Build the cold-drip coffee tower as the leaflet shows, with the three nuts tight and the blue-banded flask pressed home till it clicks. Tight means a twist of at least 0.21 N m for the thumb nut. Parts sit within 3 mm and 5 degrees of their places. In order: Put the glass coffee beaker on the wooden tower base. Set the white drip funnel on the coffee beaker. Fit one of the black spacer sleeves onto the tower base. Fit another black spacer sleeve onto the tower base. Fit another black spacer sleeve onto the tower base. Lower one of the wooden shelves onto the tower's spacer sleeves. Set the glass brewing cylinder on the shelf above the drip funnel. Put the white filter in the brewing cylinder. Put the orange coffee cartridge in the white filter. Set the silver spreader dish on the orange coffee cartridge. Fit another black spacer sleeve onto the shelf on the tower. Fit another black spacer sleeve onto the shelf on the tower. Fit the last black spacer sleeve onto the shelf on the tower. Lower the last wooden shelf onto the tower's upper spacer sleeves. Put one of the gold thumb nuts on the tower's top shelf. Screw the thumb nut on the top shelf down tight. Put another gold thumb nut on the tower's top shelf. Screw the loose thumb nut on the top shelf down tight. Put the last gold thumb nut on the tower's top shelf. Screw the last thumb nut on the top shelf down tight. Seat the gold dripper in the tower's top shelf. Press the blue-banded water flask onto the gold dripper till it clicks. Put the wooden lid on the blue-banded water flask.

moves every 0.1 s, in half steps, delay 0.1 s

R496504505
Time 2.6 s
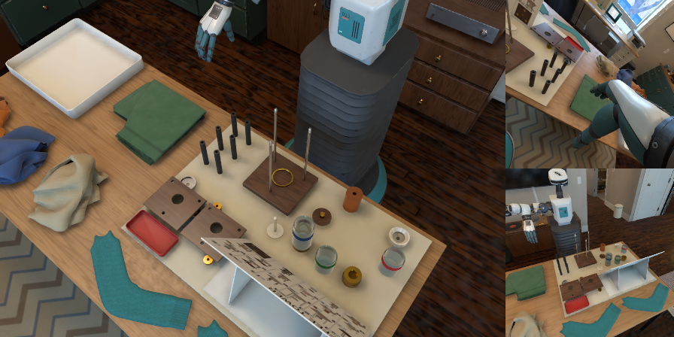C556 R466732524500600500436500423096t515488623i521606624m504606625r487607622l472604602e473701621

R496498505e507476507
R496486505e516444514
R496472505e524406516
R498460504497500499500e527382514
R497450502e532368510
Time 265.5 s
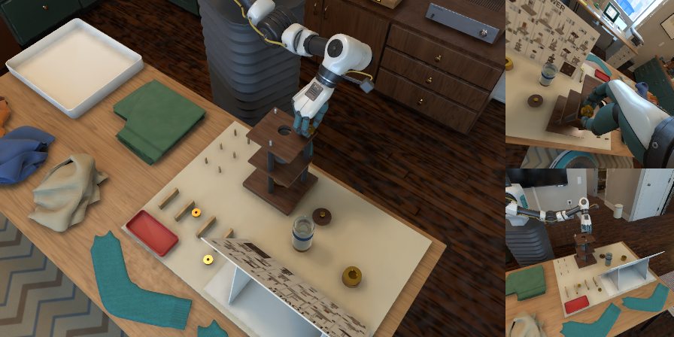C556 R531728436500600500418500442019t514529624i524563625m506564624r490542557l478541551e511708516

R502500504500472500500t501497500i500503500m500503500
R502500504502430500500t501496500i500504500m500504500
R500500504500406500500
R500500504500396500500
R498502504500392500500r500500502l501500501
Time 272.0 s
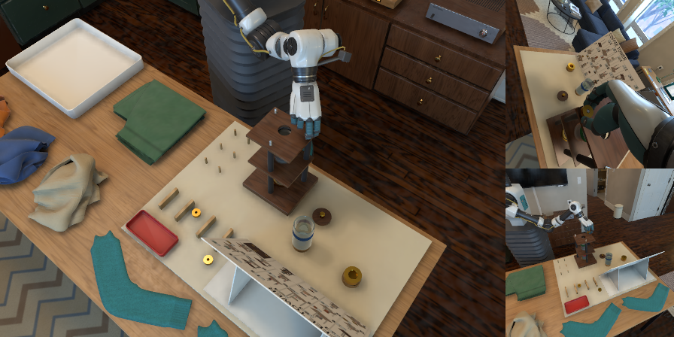C556 R531728436501600501494501400019t514529624i524563625m506563625r491541558l479540553e503723521

R502500502500608502500t504522492i498489496r499501499l500501499
R502500502500604502500t504522493l500501499
R502500502500592502500t503516495i499492498m500492497
R502500502500562502500t501506499i500497500m500497499r501500500
R500500502500522502500t500499500i500501500m500501500l500499501
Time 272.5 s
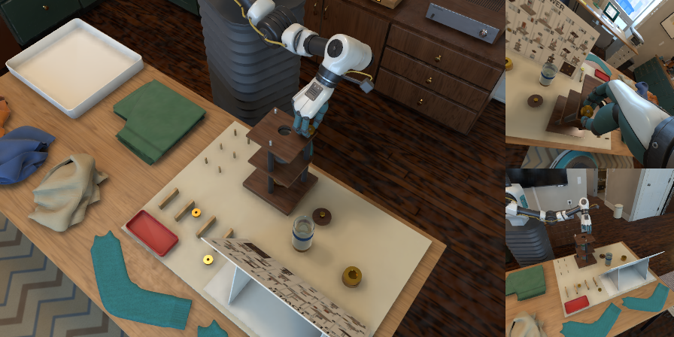C556 R531728436501600500418500443019t515529624i524564625m506563625r490542557l478542551e511708516

R502500502500472500500t500497500i500503500m500503500
R502500504502430500500t501496500i500505500m500505500
R500500504500406500500
R500500504500396500500
R498502504500392500500m500501500r499500503l501499502
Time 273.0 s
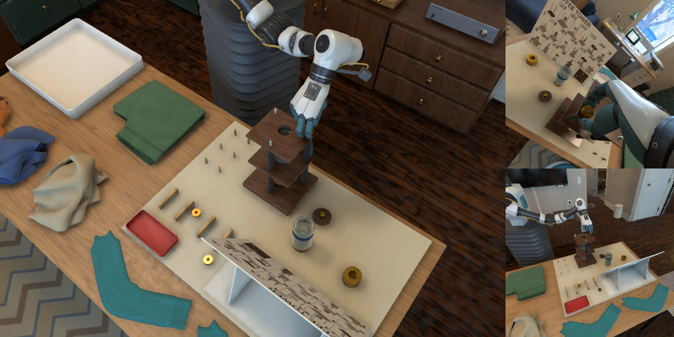C556 R531728436501600500452501412029t515524624i524568625m506569625r491541557l478541552e509715519

R498500502498390500500m501501500r499499504l501498503
R500500502498390500500i499501500r499499503l501499505
R500500502500390500500r500499505
R500500502500390500500l500500503
R500502502500390500500r500500504
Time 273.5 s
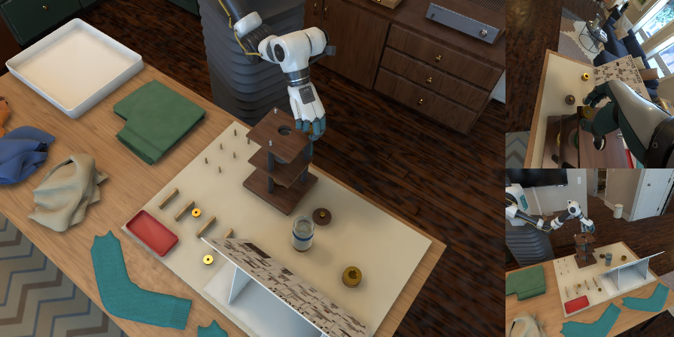C556 R531727436500600500549500413031t515524624i523570625m506570625r490540562l479539557e498725518

R502500502500390500500r500500502l500500502
R500500504502388500500t500501500i500499500m500498500r500500502
R500500504502392498500t500505500i500495500m500495500
R498500504502390498500m500495500
R498500504502416498500t500501500i500495500m500495500
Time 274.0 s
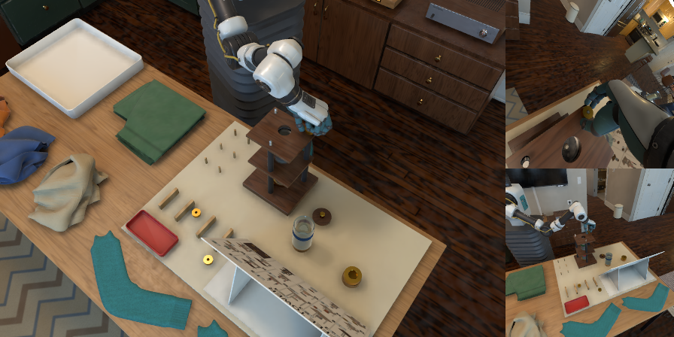C556 R531728436500600499600500494026t515526624i523567625m506567625r490540566l479539559e485717503

R500498504502456500500t500501500i500499500m500499500
R502500504500510500500t501513496i499494498m500494497r500500498l500500499
R500500504500560500500t502525492i499489496m499490495r500500497l500500497
R500502504500592500500t503529490i499488496m499488495l501500497
R502500502500606500500t503521493i499491497m499491496r500500497
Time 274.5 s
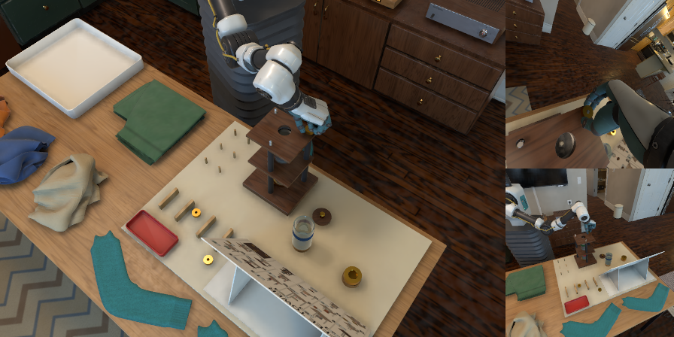C556 R531728436500600500600500495020t514529624i524564625m506563625r490540564l479539557e484713500

R502500502500608500500t504524491i498488496m500489495r500500497l501501498
R502500502500610500500t504527490i497487496m500487495l500500498
R502500502500610500500t504528489i497486495m500486494r500500497l500500498
R502500502500610502500l500500498
R502500504500612504500m499487495r500501497l500501498
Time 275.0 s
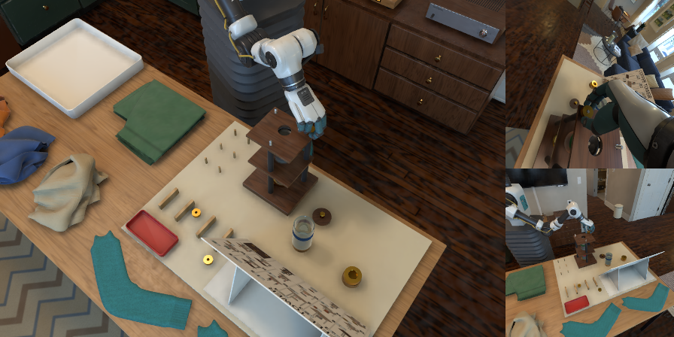C556 R531728436501600501550500414019t514529624i523563625m506563625r490540560l479540554e493725515

R502500504500610504500t505527490i498487496m499488495l500501498
R502500504500610502500
R502498502500610502500t505525491r499501498l500501498
R502498502500606504500t504524491m500489495
R502498502500604504500t503524492i499488496l500501499
